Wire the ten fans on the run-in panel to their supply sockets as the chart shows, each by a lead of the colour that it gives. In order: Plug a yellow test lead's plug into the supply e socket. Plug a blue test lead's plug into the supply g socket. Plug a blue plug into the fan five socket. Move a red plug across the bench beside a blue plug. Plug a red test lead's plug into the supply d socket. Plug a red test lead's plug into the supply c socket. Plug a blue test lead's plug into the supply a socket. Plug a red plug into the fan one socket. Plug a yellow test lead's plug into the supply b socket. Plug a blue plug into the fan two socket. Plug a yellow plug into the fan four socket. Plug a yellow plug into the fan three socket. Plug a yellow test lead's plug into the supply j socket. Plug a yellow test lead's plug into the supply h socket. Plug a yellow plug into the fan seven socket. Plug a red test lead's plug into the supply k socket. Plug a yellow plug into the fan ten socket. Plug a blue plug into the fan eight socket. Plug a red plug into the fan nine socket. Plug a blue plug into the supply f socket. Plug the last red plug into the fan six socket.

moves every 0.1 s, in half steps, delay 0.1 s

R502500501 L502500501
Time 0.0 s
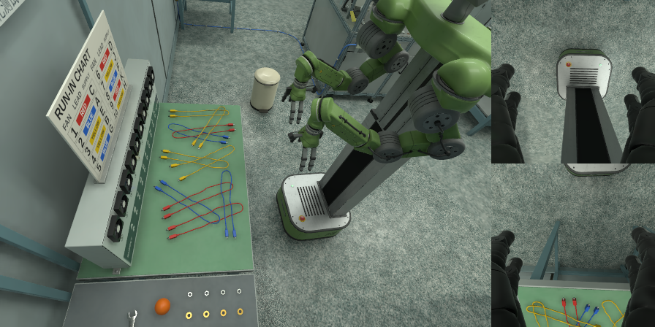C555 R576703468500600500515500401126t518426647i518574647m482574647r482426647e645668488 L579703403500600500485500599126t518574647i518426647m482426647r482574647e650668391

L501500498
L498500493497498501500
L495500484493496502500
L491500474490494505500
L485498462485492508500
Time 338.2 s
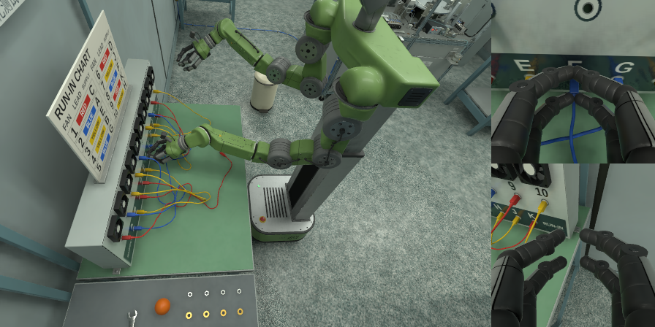C555 R443683511424556467460500592015t518484647i518515647m482516646r482484647e556669496 L424719401415552495494500600000t518504645i518495645m482494646r482509646e554689390

hold
hold
hold
hold
Lt500476484i500535474m500537472r500462473
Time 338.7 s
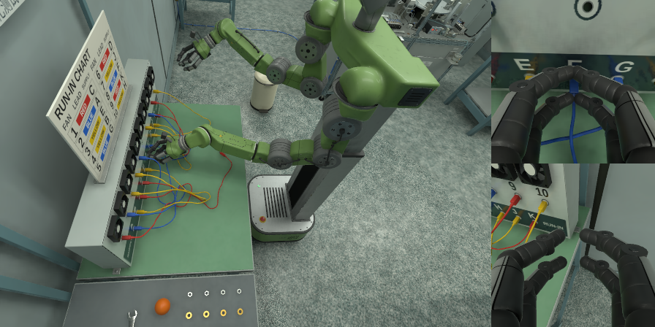C555 R444683511424556467460500592015t518484647i518515647m482516646r482484647e557669496 L424720402415552495494500600000t518504645i518495645m482494646r482509646e554689390

Lt500493495i500515491m500516490r500482490
Lt500508500i500494500m500495499r500502499
Lt500511501i500489501m500490500r500507500
Lm500489501r500508501
Lm500492501
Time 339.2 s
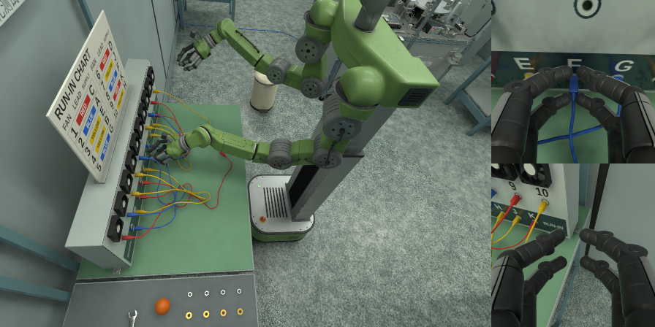C555 R444683511424556467460500592015t518484647i518515647m482516646r482484647e557669496 L425720402415552495494500600011t518514646i518487646m482486646r482514646e554689390

Lm500498501r500502501
L503496499
L523488499m500501500r500499500
L550474501
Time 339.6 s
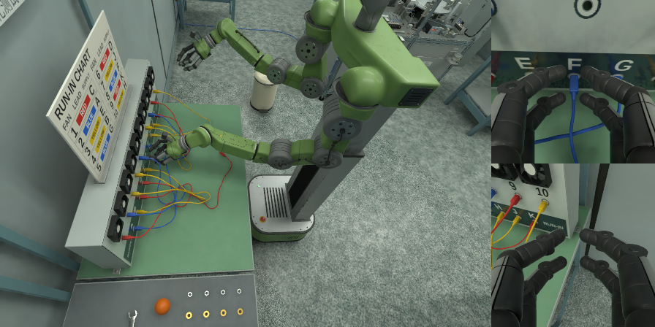C555 R444683511424556467460500592015t518484647i518515647m482516646r482484647e557669496 L426719402415552495494500600015t518516646i518484646m482484647r482516647e556689390

L577452504
L592432507
L568426505501500496500
L525428500500498494500
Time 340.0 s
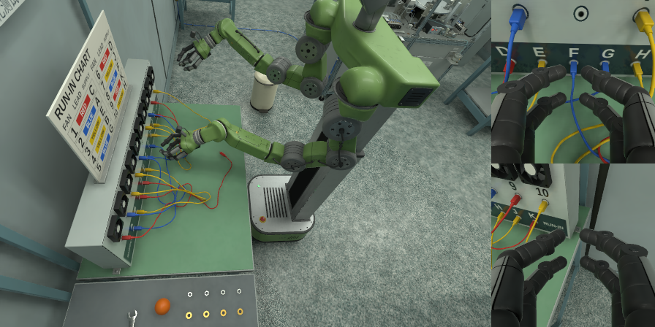C555 R444683511424556467460500592015t518484647i518515647m482516646r482484647e557669496 L441708403415552495494500600015t518516646i518484646m482484647r482516647e567690388

L498450499
hold
L500498500501500498500
hold
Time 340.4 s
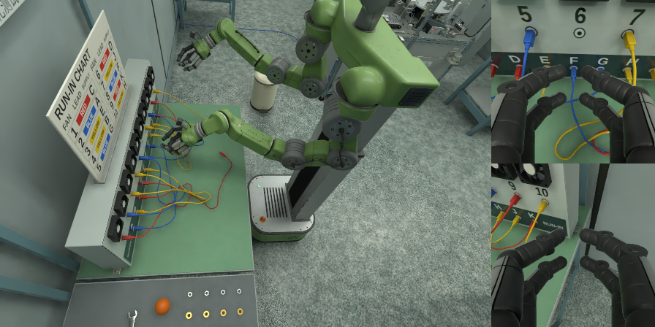C555 R443683511424556467460500592015t518484647i518515647m482516646r482484647e556669496 L442701403416555494493501600015t518516646i518484646m482484647r482516647e567686389

hold
L505498497
hold
L506490500500504500500
